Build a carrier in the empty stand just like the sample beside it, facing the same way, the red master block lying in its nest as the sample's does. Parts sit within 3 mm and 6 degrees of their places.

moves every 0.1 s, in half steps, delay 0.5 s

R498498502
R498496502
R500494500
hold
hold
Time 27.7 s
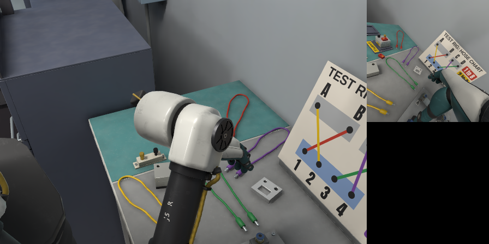C537 R515624370500600500579500562096t515488623i521606624m504606625r487607622l472604602e480627296

R498496502
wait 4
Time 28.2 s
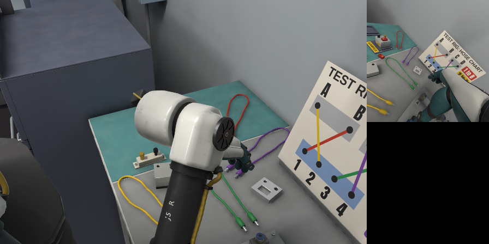C537 R515624370500600500579500562096t515488623i521606624m504606625r487607622l472604602e480626296

hold
R496496504
hold
hold
R498496502
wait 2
B501505507
B504514520
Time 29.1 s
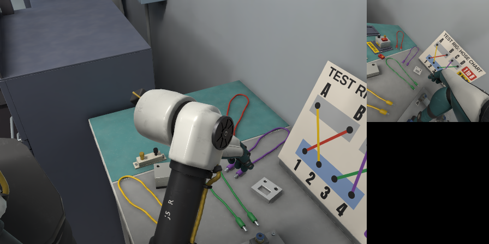C537 R515623370500600500579500562096t515488623i521606624m504606625r487607622l472604602e480626297

B506526535
B508537549
B509545560
B511552569
B511556574
B511556576
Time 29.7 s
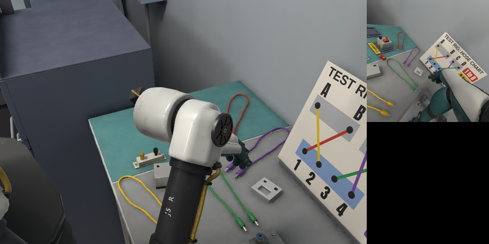C537 R512623376500600501577499564096t515488623i521606624m504606625r487607622l472604602e480627306

B510555574
B509551568
B509544559
B507535548
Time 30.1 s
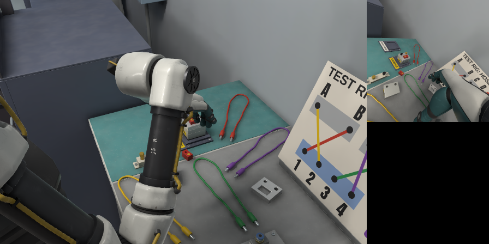C537 R498623408500600500566500575096t515488623i521606624m504606625r487607622l472604602e477627330

B505524533
B503513518
hold
hold
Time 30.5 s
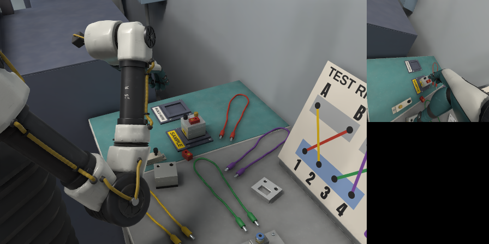C537 R468623449500600500547500588096t515488623i521606624m504606625r487607622l472604602e465626370

hold
hold
hold
hold
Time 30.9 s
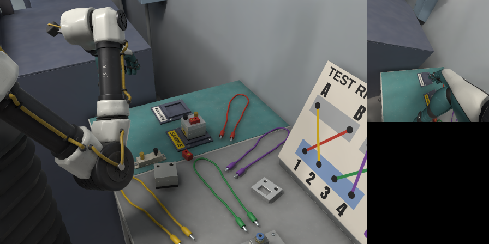C537 R454623461501600500539500592096t515488623i521606624m504606625r487607622l472604602e461626380

hold
hold
R500498496500502500500
R509502487500510500500
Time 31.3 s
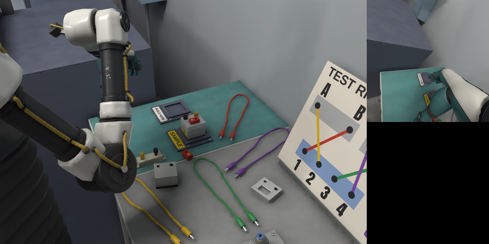C537 R456623460500600500540500592096t515488623i521606624m504606625r487607622l472604602e460626380

R520508471500522500500
R538518451500536500500
R551526438500548500500
R560532428502554502500
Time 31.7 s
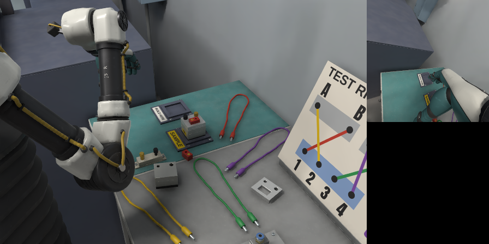C537 R455623461500600500540500592096t515488623i521606624m504606625r487607622l472604602e460626380

R562536425502558504500
R560538424504556504500
R558542426506556504500
R556546428506554504500
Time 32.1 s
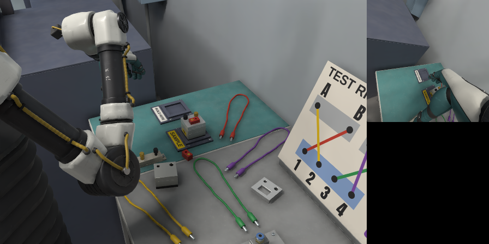C537 R459625456500600500551500586096t515488623i521606624m504606625r487607622l472604602e465624373

R556552430506554502500
R555562432506552502500
R551570438506550502500
R540578451506540502500
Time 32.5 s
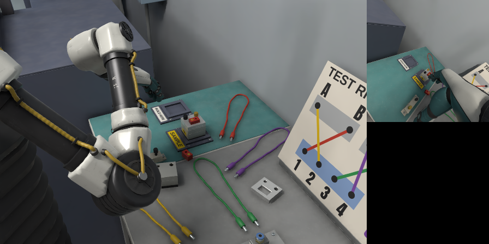C537 R472633440498600503581500559096t515488623i521606624m504606625r487607622l472604602e480608350

R527578466506528500500
R513568481506514500500
R505548492506506500500
R500526498
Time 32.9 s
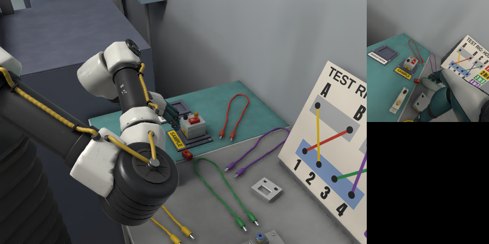C537 R481642428498600507595500533096t515488623i521606624m504606625r487607622l472604602e484596341

hold
hold
hold
hold
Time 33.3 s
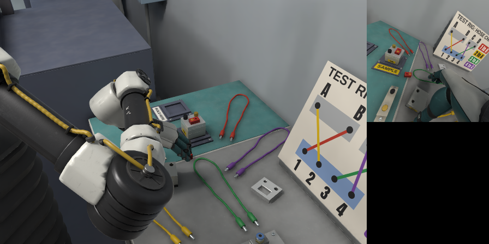C537 R488657421498599512599500513096t515488623i521606624m504606625r487607622l472604602e481596335

hold
R498498504
R498498506
hold
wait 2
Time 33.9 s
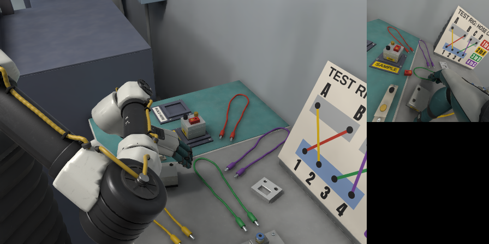C537 R488660420498599514599500512096t515488623i521606624m504606625r487607622l472604602e480597333

hold
Rr500499500
Ri501500500m501500500r500480501l501492504
Ri502500500m502500500r501448487l503463506
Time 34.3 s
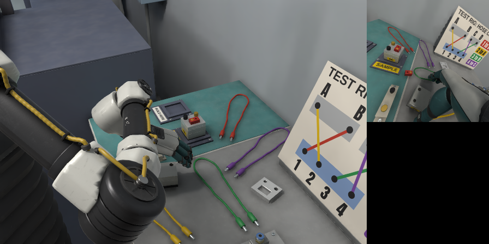C537 R488660421498599514599500512096t515488623i521606624m504606625r487607622l472604602e479598334

Ri502500500r502438457l507439486
Rr502460447l506448460
Rl504475456
Rr501499488
Rr500500498
Rt500505501i500493501m500494500r500500497l500501495
Rt500512501i500485501m500488500
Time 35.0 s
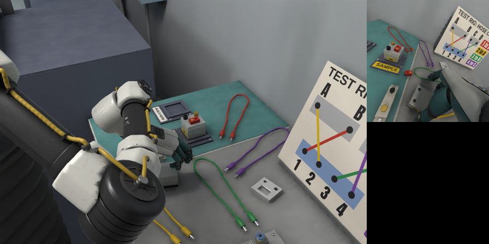C537 R488660421498599514599500512096t515488623i523605624m506606625r488553606l475563607e479598334

Rt500513501i501486501m500488500
Rt500509500i501498500m500494500
Rt500510501i500497500m500495500r500500499l501500499
Rt500503500m500495500r501500500l501500500
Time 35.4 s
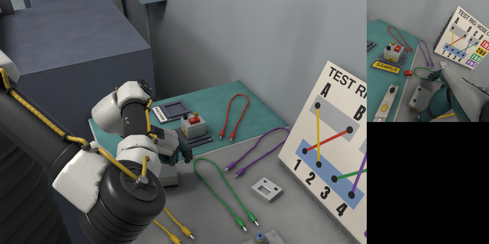C537 R488660421498599514599500512096t515488623i523606624m506606625r490540569l479538563e479598334

Rt500510500r500500499l500500499
Rt501520498i499491500m500491499r500500497l500500498
R500486502t500498500i500499500m501499500r499500500l500500501
R500464502i500502500r500500501l500500501
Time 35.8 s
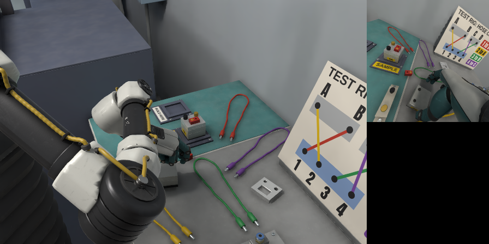C537 R488660421498599514599500512076t515501624i524591626m506594625r490540566l478539560e479598333

R500432506r500500502
R501402512
R505390516
R507394519
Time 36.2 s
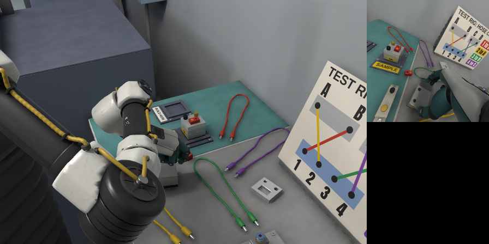C537 R488660421498599514599500512058t515514624i523587626m506587625r490540565l479539558e479598334

R505412518
R503436516
R501460512
hold
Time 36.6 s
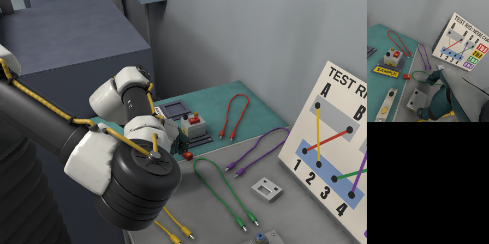C537 R488650421498599514599500512068t515506625i523589626m507588625r490540566l478539559e487588336

hold
hold
hold
R496498504500500502500
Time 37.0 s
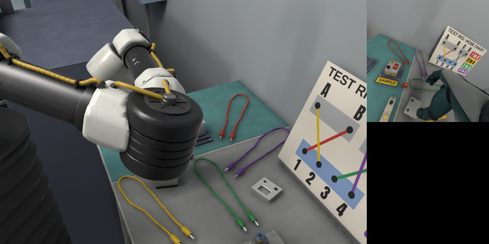C537 R490633424498599514599500512068t515505625i523589626m507588625r490540566l478539559e494572341

R492500505502502504500
R487504509503502508500
R479508512507502513500
R473510516509502517500
R466512519512504523500
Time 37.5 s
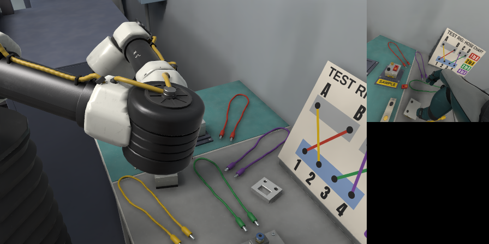C537 R490631425498599514599501512068t515505625i523589626m507588625r490540566l478539559e495571342

R462514525514506529500
R456512529515508533500
R449512532519510538500
R445508536521512542500
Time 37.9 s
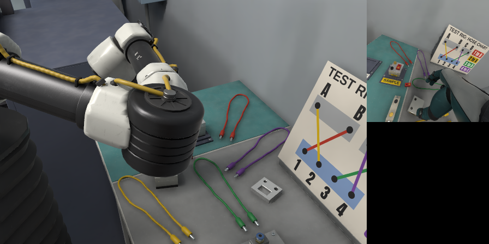C537 R487632426492598517599506511068t515505625i523589626m507588625r490540566l478539559e494572342

R443504542524514548500
R438496547526518554500
R440488552528522558500
R444478556529526560500
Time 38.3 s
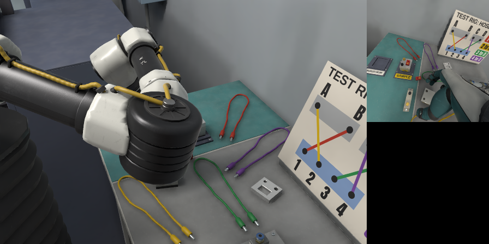C537 R478635431472592528596526508068t515505625i523589626m507588625r490540566l478539559e493576341

R451470558531532565500
R461460563533536569500
R475450566534542575500
R493442566536546577500
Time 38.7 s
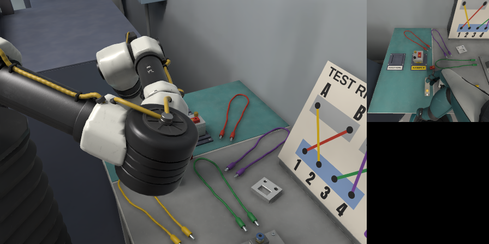C537 R468635439452576544586551505068t515505625i523589626m507588625r490540566l478539559e492579341

R513438563536552579500
R533436561536556583500
R552436554535562587500
R565440545535566593500
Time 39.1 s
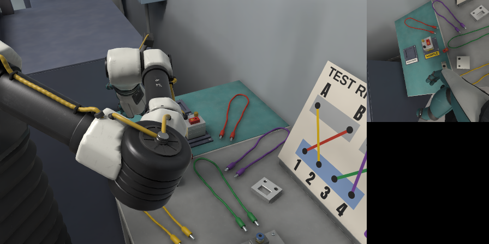C537 R459628451439540568558582504068t515505625i523589626m507588625r490540566l478539559e489586340

R570446531537568599500
R565452519540566609500
R556458504543564616500
R545466489545560618500
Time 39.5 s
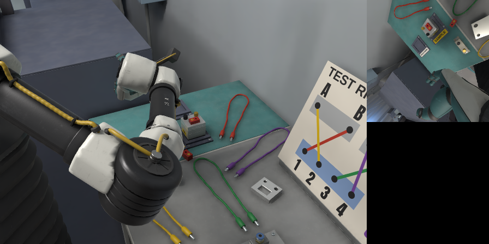C537 R464614463458493590511598514068t515505625i523589626m507588625r490540566l478539559e486592339

R540474479547554618500
R539484469551550620500e408578501
R537496461555548621500e403574507
R536506453559550619500e403566511
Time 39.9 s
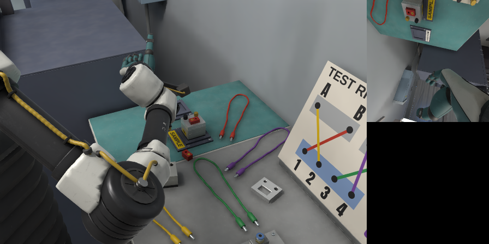C537 R479603468516460590461581543068t515505625i523589626m507588625r490540566l478539559e478602337

R536512445564552613500
R539512439563554599500
R543506437554554578500
R547498435540554555500
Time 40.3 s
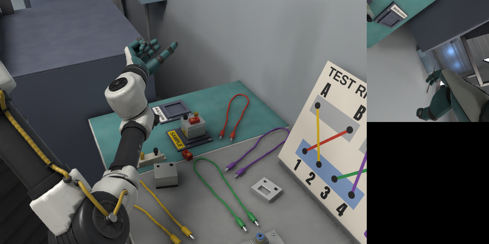C537 R491600462573472563441520578068t515505625i523589626m507588625r490540566l478539559e464617337

R547490435527554538500
R545486435516554527500
R537486435510552523500
R529490438504548522500
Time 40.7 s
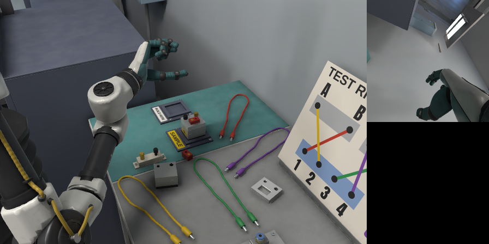C537 R500605448594519527485450585068t515505625i523589626m507588625r490540566l478539559e443629340

R521498439504544526500
R512508447506540531500
R505520456513534539500
R496534472522530548500
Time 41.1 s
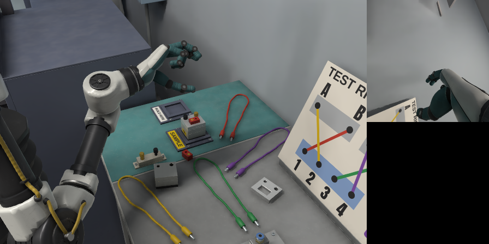C537 R508605436593536503521440577068t515505625i523589626m507588625r490540566l478539559e441631344

R487542489534524553500
R479548506538522555500
R475546516538518553500
R472540522536516549500
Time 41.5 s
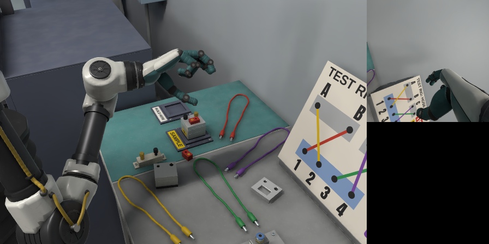C537 R512608422579557479556445562068t515505625i523589626m507588625r490540566l478539559e442633351

R470534522533514545500
R470530522529514540500
R468526520523514538500
R469520518519512534500
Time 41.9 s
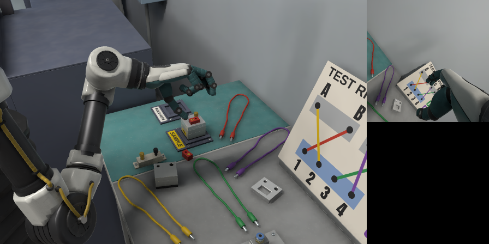C537 R509618421555582485578455543068t515505625i523589626m507588625r490540566l478539559e444633354

R471516516516512531500
R473514514514510527500
R475512512512510525500
R477508510508508521500
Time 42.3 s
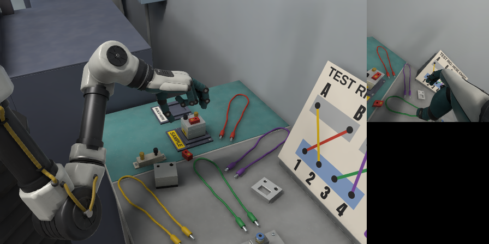C537 R502626426526597502593474525068t515505625i523589626m507588625r490540566l478539559e446633358

R481506509507506517500
R485504507505504512500
R488502505503504508500
R492500503502502506500
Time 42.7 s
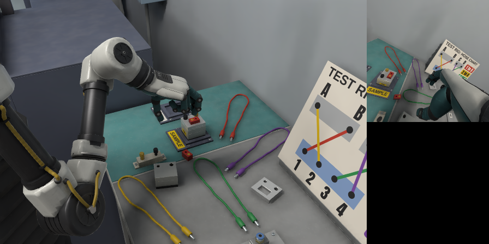C537 R497629429510599509598489517068t515505625i523589626m507588625r490540566l478539559e448633359

hold
hold
hold
R489518487t500499500m500501500
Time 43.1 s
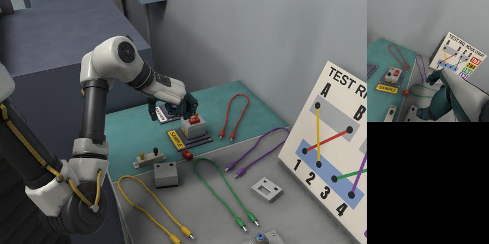C537 R493631430499599514599499512068t515505625i523589626m507588625r490540566l478539559e449632360

R482544473
R475582460498500500500
R475606458
R479616464
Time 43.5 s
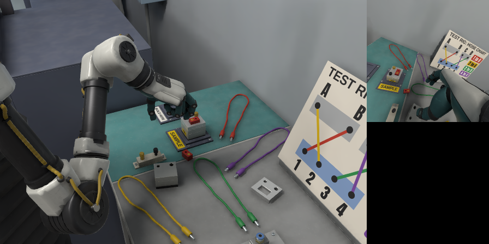C537 R493631430498599514599500512068t515505625i523589626m507588625r490540566l478539559e449632359

R484608477
R491584491
R496562498
R500532502
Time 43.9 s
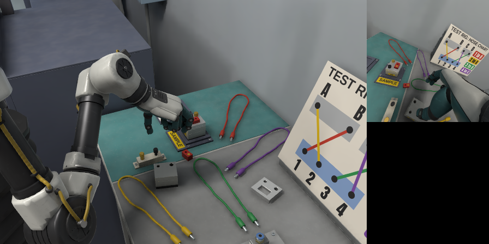C537 R489644424498599513599500512070t515504625i523589626m507589625r490540566l478539559e441632346

hold
hold
hold
hold
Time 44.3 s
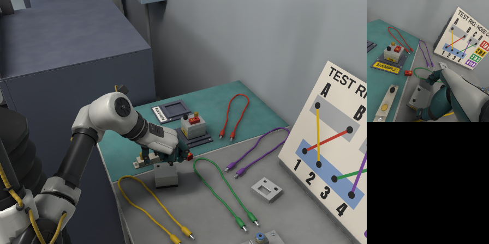C537 R487660421498599513599500512070t515504625i523589626m507589625r490540566l478539559e432632340

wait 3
R500516502t500502500m500498500
R500534502t500506500i500497500m499496500r500501498l501500498
R500544502t500501500i500499500m500499500r500501500l501500500
R498536502t500498500i500501500m500502500r500500501
R498522502m500502500
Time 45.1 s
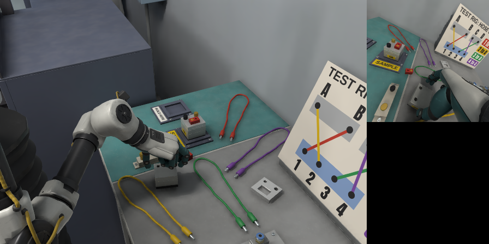C537 R488663421498599513599500512070t515504625i523589626m507589625r490540566l478539559e431632339

hold
hold
hold
Rt500503500i500496500m500495500
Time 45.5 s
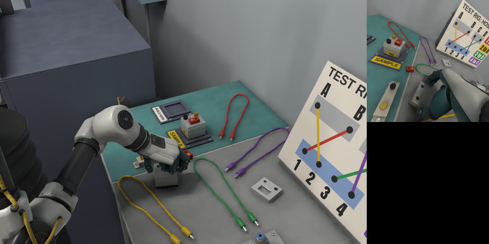C537 R488670421498599513599500512065t515507625i523587626m506587625r490541565l479539559e428632339

hold
Rt500503500i500496500m500495500
Rt500503500i500496500m500495500
Rt500503500i500496500m500499500
Rt500503500i500501500m500501500
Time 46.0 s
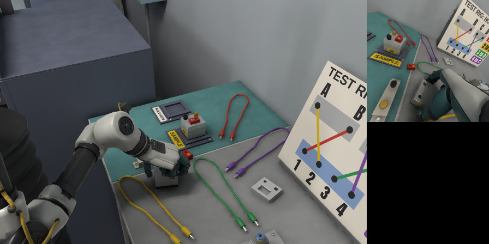C537 R488672421498599513599500512069t515505625i523589626m506588625r490540566l479539559e428632339

Rt500504500m500501500
hold
Rt500500499m500499500
Rt500509499i500495500m500494499r500500498l500500499
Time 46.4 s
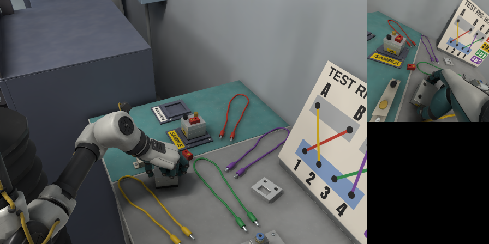C537 R488672421498599513599500512059t515509625i523583626m506584626r490540566l479539559e428632339

Rt501519497i500490499m500490498r500500497l500500497
Rt501525496i499487499m500487497r500500497
Rr500500497l501500497
Rt502527495i499486498m499485497r500500497
R500486502r500500497l501501498
R500466502r500500497l500500498
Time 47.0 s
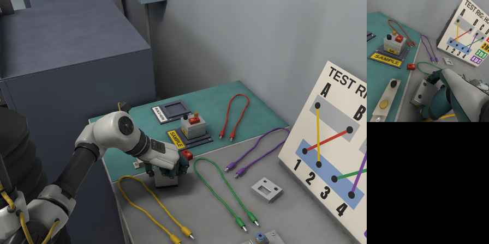C537 R488672421498599513599500512058t515511624i523584626m506584625r490540566l479539559e427633339

R499438516502500498500i499487499l500500498
R501414536502498498500m500487498r500501497l500500498
R503408566500494500500
R505416595498490500500
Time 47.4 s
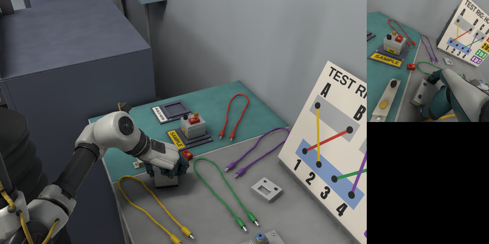C537 R488672421498599513599500512054t515513624i523582625m506582625r490540562l479539556e427633339

R505434617498490500500m500486497r499501499l500501499
R504452627500488500500
R506464631500488500500
R506474633500488500500t501527495r500501499l500501499
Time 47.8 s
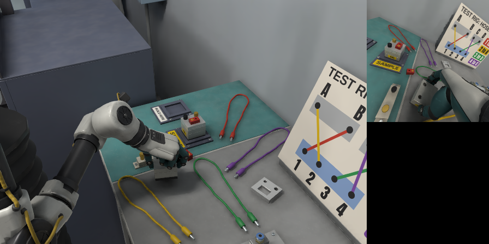C537 R488663423499599514599500512054t515512624i523582625m506582625r490540559l479540553e430633342

R508482633500488498500
R506492633502486498500
R506502633502486498500
R506510631502488500500
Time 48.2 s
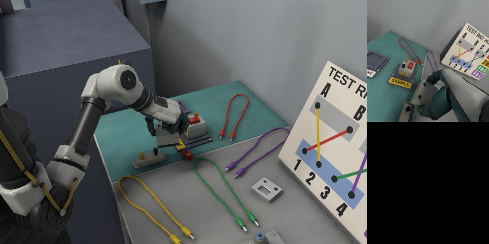C537 R489650442497599513598500519054t515513624i523582626m506582626r490541557l479541552e429638369

R506522627502488500500
R504534625502488500500
R504550609502490498500
R502564580502494498500
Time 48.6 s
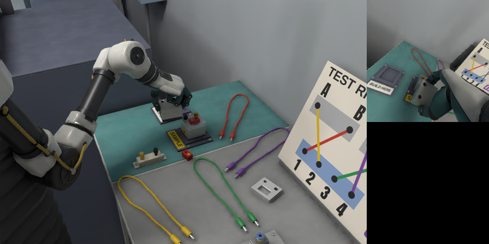C537 R491648471496599513596500528054t515513624i523582626m506582626r490542556l478542551e429633399

R500566546502496500500
R498558520502498500500
R500536504
R498518496
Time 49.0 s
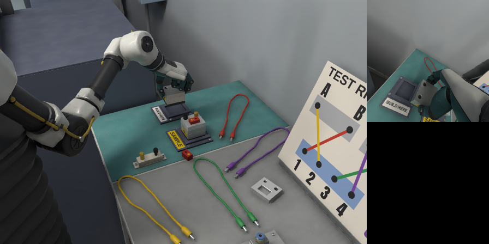C537 R493653495495599512593501536054t515513624i523582626m506582626r490542556l478542551e431624415

hold
hold
hold
hold
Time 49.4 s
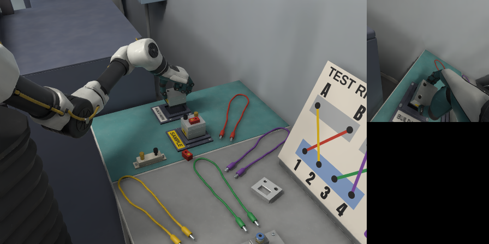C537 R493664504494599512592501538054t515513624i523582626m506582626r490542556l478542551e432621419

hold
R498494496
hold
R496494496
Rt503527495r500501499
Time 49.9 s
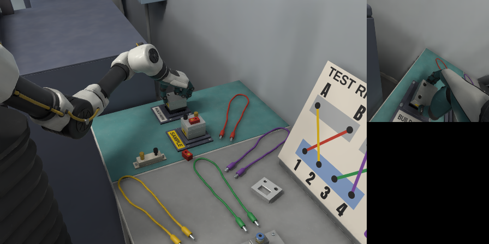C537 R494667504495599513592500538054t515513624i523582626m506582626r490542556l478542551e432621418

hold
hold
hold
hold
R496494498
